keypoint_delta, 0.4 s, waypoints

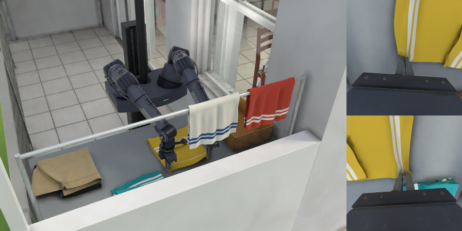R -31 1312 1299, 0 100 0, 43 0 -90, 8. L 187 1311 1403, 0 100 -1, -44 1 90, 3. Base. Camera 2143, 0 60 80, 100 0 0

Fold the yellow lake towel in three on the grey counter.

R495471511502499494498499502 L494470511504499495500499503 B500500500
